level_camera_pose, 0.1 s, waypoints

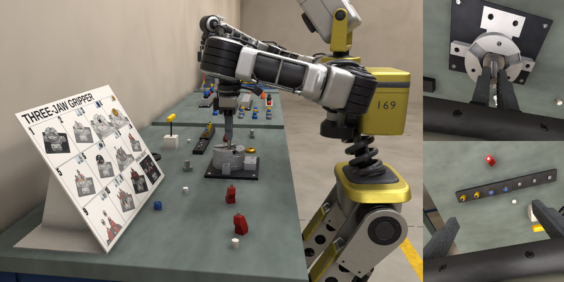R -5 172 1487, 0 100 0, -13 0 -99, 110. L 51 291 1151, 0 100 0, -13 0 -99, 11. Base. Camera 1257, 0 26 97, 100 0 0
R499543622500600500487500401110 L513573538500600500487500401011 B500500500

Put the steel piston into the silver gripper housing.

L513574538500600500487500401000
